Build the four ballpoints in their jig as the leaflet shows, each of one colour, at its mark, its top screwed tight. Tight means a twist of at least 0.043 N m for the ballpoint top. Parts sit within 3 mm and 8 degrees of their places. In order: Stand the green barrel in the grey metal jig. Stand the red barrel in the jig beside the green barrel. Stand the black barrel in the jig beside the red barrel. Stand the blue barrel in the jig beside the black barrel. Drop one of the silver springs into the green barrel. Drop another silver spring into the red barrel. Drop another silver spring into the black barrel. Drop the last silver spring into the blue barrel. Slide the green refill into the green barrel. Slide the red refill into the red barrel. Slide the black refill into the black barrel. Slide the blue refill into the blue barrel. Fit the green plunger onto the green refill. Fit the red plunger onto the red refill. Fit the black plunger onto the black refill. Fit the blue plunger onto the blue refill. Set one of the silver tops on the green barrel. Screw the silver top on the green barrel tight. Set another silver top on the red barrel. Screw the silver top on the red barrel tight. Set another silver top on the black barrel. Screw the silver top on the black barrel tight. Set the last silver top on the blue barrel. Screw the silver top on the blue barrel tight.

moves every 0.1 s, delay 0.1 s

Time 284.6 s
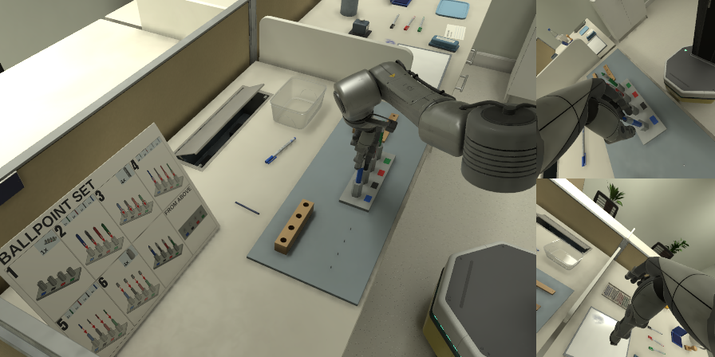C543 R620607600500600500411500546104t509490633i525612635m507613635r489613631e718589618 L558677464493599484456483412021t515468635i525431636m507431636r489456571e583596378

L501498500502446501500
Re496501500 L502499501502447501500e512522479
L501500500501445501500e511536484
L500500499501442501500
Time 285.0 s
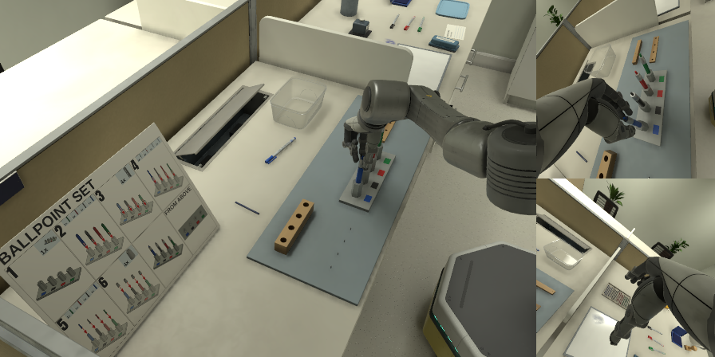C543 R620607600500600500411500546104t509490633i525612635m507613635r489613631e718589618 L558677464506598484531483407020t516467635i525431636m507431636r489456571e588597368

L500499500501441502500
L500499500500440502500
L500499500500440502500t500498500i500502500m500501500
L500499499499454501500t501495500i500505500m500504500
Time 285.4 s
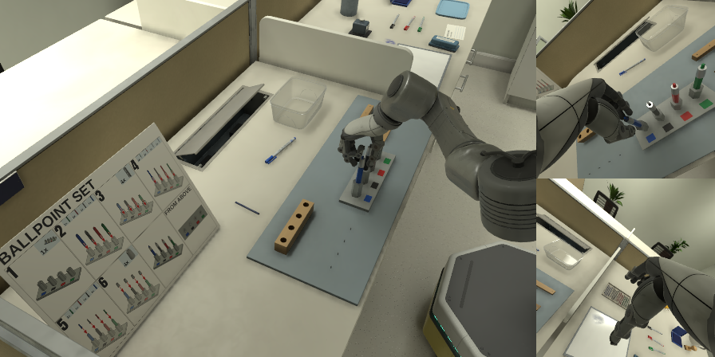C543 R620607600500600500411500546104t509490633i525612635m507613635r489613631e718589618 L558677464516599494590483461020t516467635i525432636m507431636r489456571e589610368

L501499500499477501500t501494500i500506500m500505500
Lt501494500i500506500m500506500
L501499499499499501500t501494500i500507500m500506500
Lt500499499i500502499m500506499
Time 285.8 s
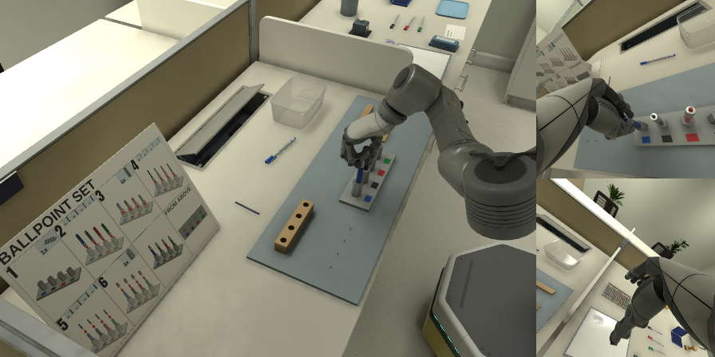C543 R620607600500600500411500546104t509490633i525612635m507613635r489613631e718589618 L558677464516599499598484491009t516462635i525437636m507436636r489456571e587615373

Lm500503500
Lt501492498i499505499m500501499r500500499
Lt502487497i499507499m500502499r500500497
Lt501489497
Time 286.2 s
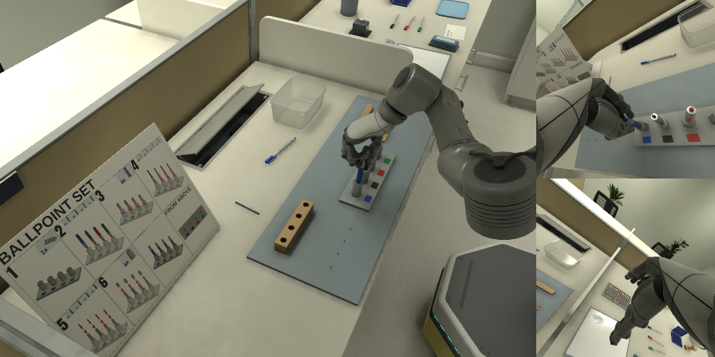C543 R620607600500600500411500546104t509490633i525612635m507613635r489613631e718589618 L558677464516599498598484491005t517461635i526439636m507439636r489456571e587616373

Lt501491497m500503498r500500497
L501499499t501492498r500500497
Lr500500497
L501498499
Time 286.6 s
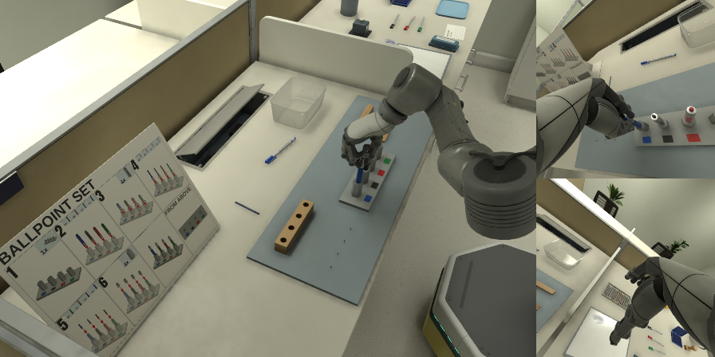C543 R620607600500600500411500546104t509490633i525612635m507613635r489613631e718589618 L558677464516599498598484491004t517460635i526439637m507439635r489456567e587615373

Lt501491497r500499497
hold
hold
L501499500500523500500t501491497r500499498e503488489
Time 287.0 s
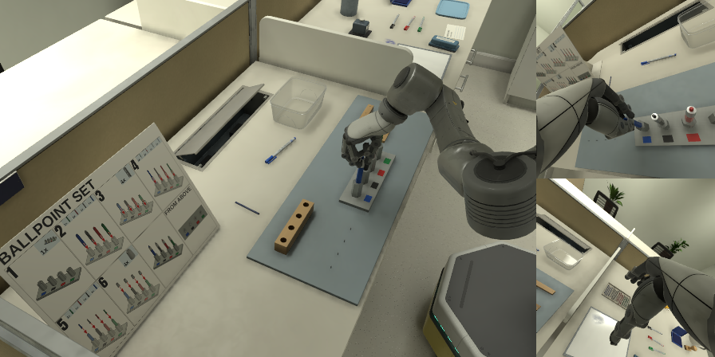C543 R620607600500600500411500546104t509490633i525612635m507613635r489613631e718589618 L558677464516599498598484491004t517460635i526439637m507440635r489455563e587615373

L501499500500547500500
L501499499501560500500
L502499499501560499500t501490497i498508497
L502499499501558499500t501489497m500503499r500499499
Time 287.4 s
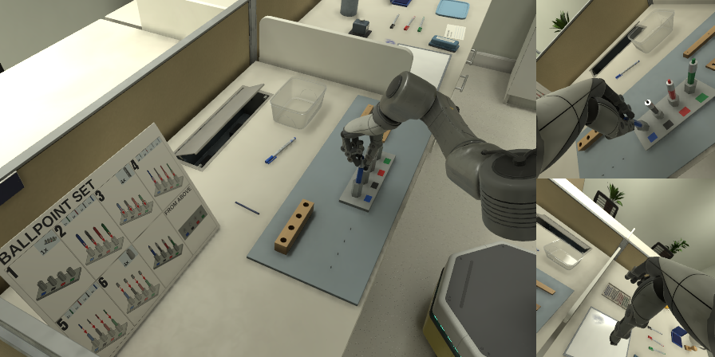C543 R620607600500600500411500546104t509490633i525612635m507613635r489613631e718589618 L558677464512599488574483435004t517460635i526439637m507440635r489454562e589609367

L501499500501556499500t501488497
L501499500501555499500t501488496
L501499500501555499500t501488496i498508497
L502499499501556499500t501488496
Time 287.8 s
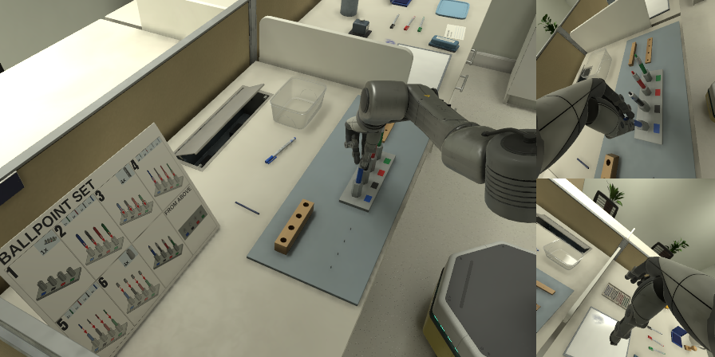C543 R620607600500600500411500546104t509490633i525612635m507613635r489613631e718589618 L558677464500599483505483402004t517460635i526440636m507440635r489453561e588600368

L502499499501558499500
L503499500500560499500
L503499500499561499500e483508539
L502499499499561499500
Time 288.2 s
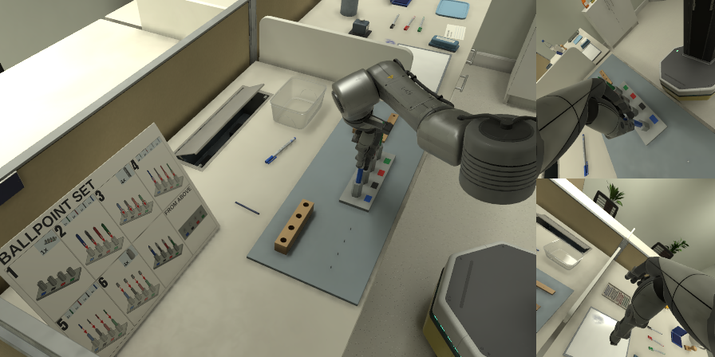C543 R620607600500600500411500546104t509490633i525612635m507613635r489613631e718589618 L558677464488599489431484429004t517459635i526440636m507440635r489453561e583601377

L502499499499561499500
L502499498499561499500e488505539
L502500498498560500500
L501499498498561500500
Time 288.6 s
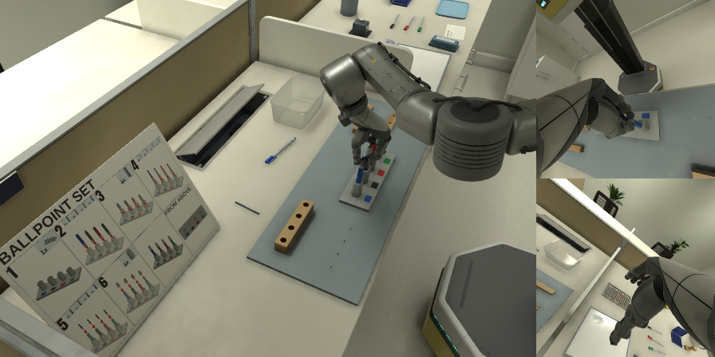C543 R620607600500600500411500546104t509490633i525612635m507613635r489613631e718590618 L558677464484599502401484506004t517459635i526440636m507440635r489453561e578603391

L501499499499561500500e494500527
L500499499499560501500e496495519
L500499498499560501500t501489497e496485516
L501499498499546501500t500495499i499504499m500501500
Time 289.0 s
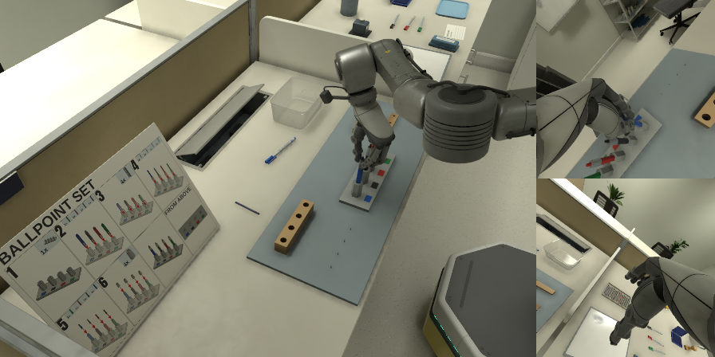C543 R620607600500600500411500546104t509490633i525612635m507613635r489613631e718589618 L558677464490599513440484578004t517459635i526440636m507440635r489453561e576602400

L501499499499523500500t500500499i499500500m500499500
L501499499499492500500t500501500i500499500
L501500499500463500500m500499500
L501500500500446501500t500501500i500499500m500499500e501502496
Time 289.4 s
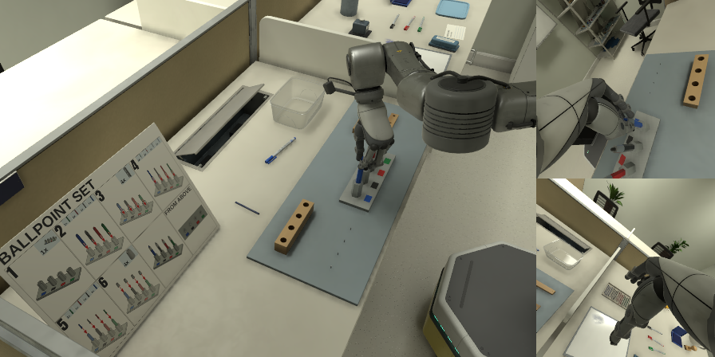C543 R620607600500600500411500546104t509490633i525612635m507613635r489613631e718589618 L558677464493599514454485587007t517461635i526438637m507439635r489453561e575599402

L501500499500441500500m500498500
L501499499500440500500t499505500i500494500m500494500r500501501
L502499499501439499500t499507500i500491499m500491500r500502505e505500478
L501499500501439500500t499505499i500494499m500494500r500503507
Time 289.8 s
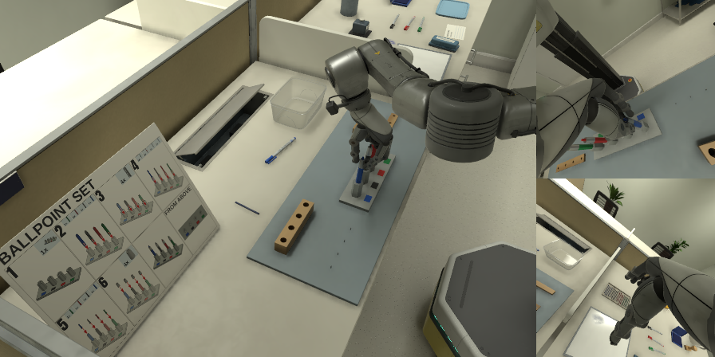C543 R620607600500600500411500546104t509490633i525612635m507613635r489613631e718589618 L558678464485599505408484535011t516463635i526436637m507436635r489454561e576600398

L500499500501440500500i500498499m500499500r500502507
L501499500501440500500m500501500r500501505e510494468
L501499499501440500500r500500503
L500499499502440500500i500501500
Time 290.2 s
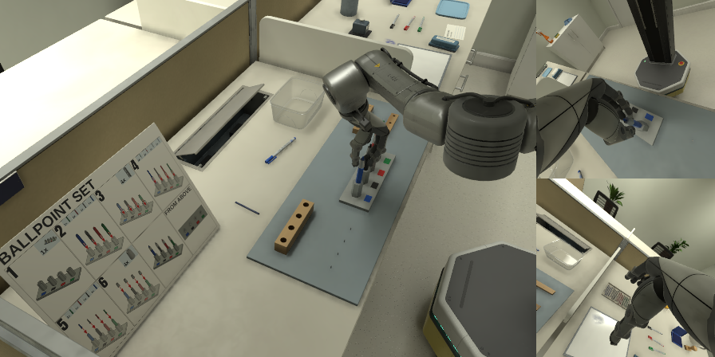C543 R620607600500600500411500546104t509490633i525612635m507613635r489613631e718590618 L558677464487599489418483445021t516468634i526430635m507431635r489457570e579598386

L500499499502440500500r500500501
L500499499502441501500
L501499499501444501500
Re497502500 L502499500502447501500e512512479
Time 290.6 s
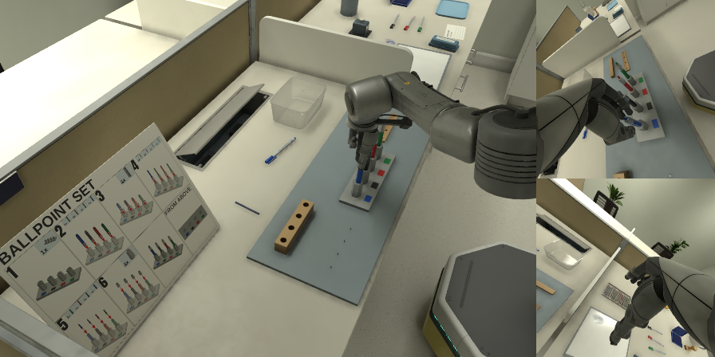C543 R620607600500600500411500546104t509490633i525612635m507613635r489613631e718590618 L558677463498598483487483402021t516468634i526431635m507431635r489457571e585594373

L501500500502446501500e512533482
L501500499501443501500
L500500499501441501500
L500499500500441502500
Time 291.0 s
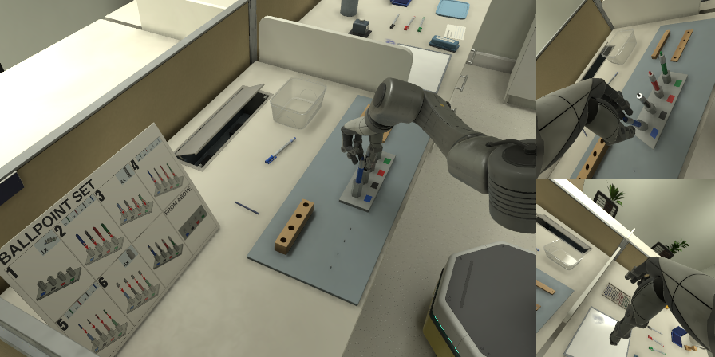C543 R620607600500600500411500546104t509490633i525612635m507613635r489613631e718590618 L558677464510598486551483416021t516468634i526431635m507431635r489457571e590603366

L500500500500440501500
L500499500500446501500t500499500i500502500m500502500
L501499499500467502500t501497500i500505500m500505500e493513517
L501499499499488501500m500505500
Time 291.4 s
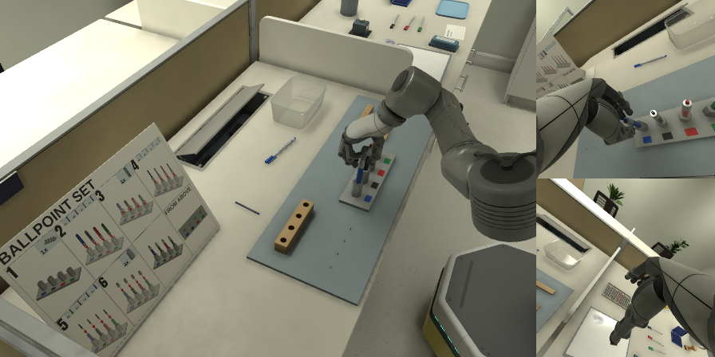C543 R620607600500600500411500546104t509490633i525612635m507613635r489613631e718590618 L558677464517599498596483480020t516468634i526432635m507431635r489457571e588614371

Lt500497500i500505500m500505500
L501499499499500500500t500497501i500505500m500505500
Li499505500m500505500
Lt501496500i499505500m500505500
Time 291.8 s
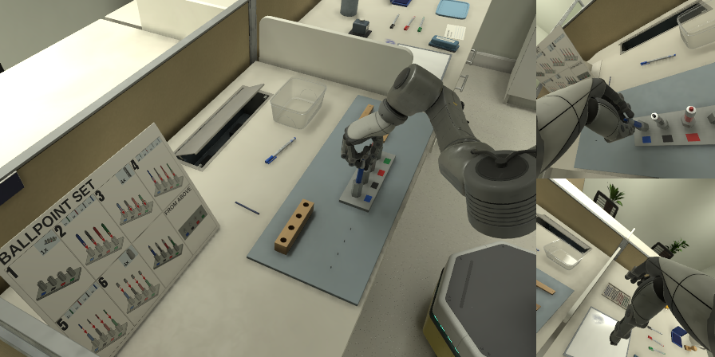C543 R620607600500600500411500546104t509490633i525612635m507613635r489613631e718590618 L558677464516599499598484491009t516464634i526439636m507439635r489457571e587614373

Lt501494500i500506500m500501500
Lt501495499i500502499m500502499
L501500500500507500500t501491497i499503498m500504498r500499497
L501500500500528500500t501489496i498503498m500506497r500500497
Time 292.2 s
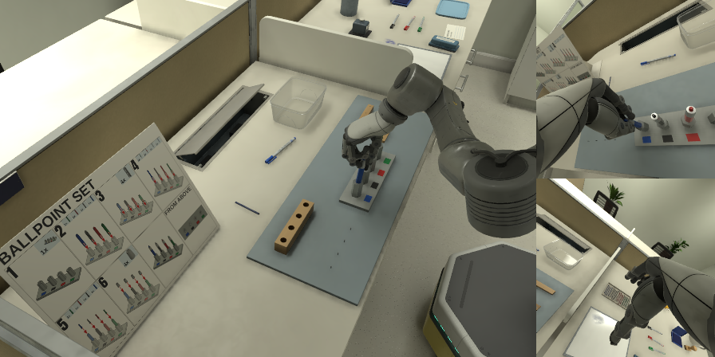C543 R620607600500600500411500546104t509490633i525612635m507613635r489613631e718590618 L558677464516599498598484490005t516462635i526442636m507440636r489457571e587614373

L502500500500548500500t501490496r500500497
L502500500501558500500t501489497i499506498m499507497r500500497
L502499501501560500500t501489497r500500497e503473489
L503499501501558499500t501489497m500507497r500500497
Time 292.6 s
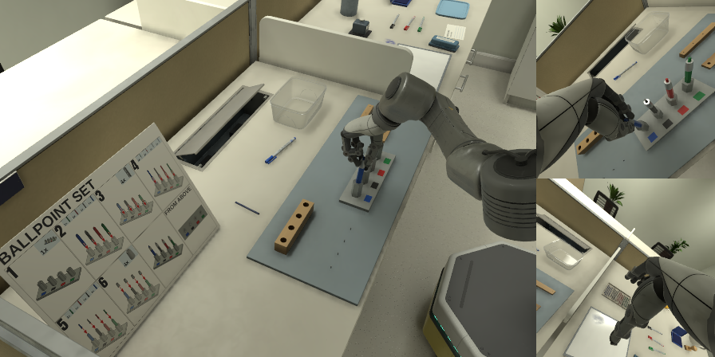C543 R620607600500600500411500546104t509490633i525612635m507613635r489613631e718590618 L558677464513599489578484440005t517462634i526441636m507440636r489456567e589608367

L502499500501556499500t501489497r500499497
L502500499501555499500t501489497r500499497
L503500499501555499500t501489496m500506497r500499497
L503500499501556499500t501489496
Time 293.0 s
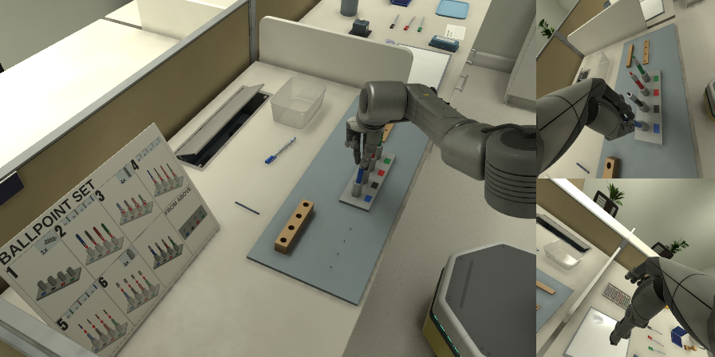C543 R620607600500600500411500546104t509490633i525612635m507613635r489613631e718590618 L558677464500599484501484401004t517461635i526442635m507441636r489455563e588598368

L503499499500558499500t501489496r500499498
L503499499500560499500t501489497
L503500498499561499500t501489497r499498499
L503500498499561499500t501489497e484509542
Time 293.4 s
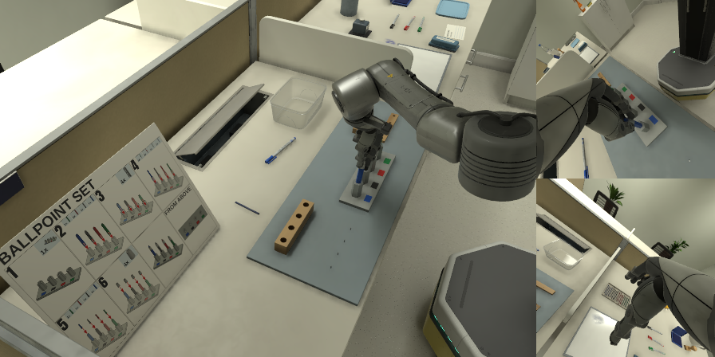C543 R620607600500600500411500546104t509490633i525612635m507613635r489613631e718590618 L558677464488599490428484432004t517461634i526442635m507441635r489454560e583600378

L502500498499561499500t501489497
L501499497499561499500t501489497
L500500497498560500500t501489497e491505534
L500500497498560500500t501489497
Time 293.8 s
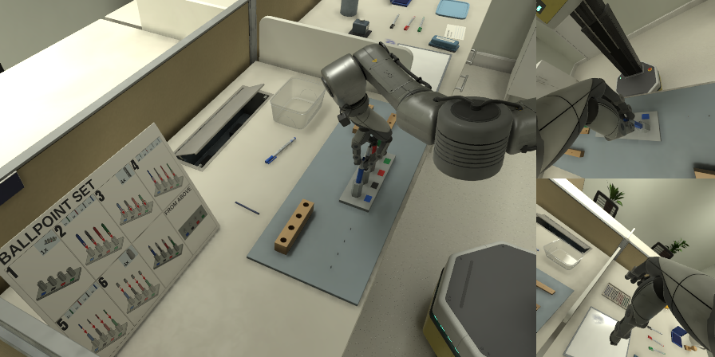C543 R620607600500600500411500546104t509490633i525612635m507613635r489613631e718590618 L559677464485599503402485510004t517461634i526442635m507441635r488453560e578603391

L500500498498561501500t501489497e494499526
L499499498499561501500t501489497
L498499498499559501500t501491498i498504499m499505498e496487516
L499499498499541500500t500496499i499502499m500502499
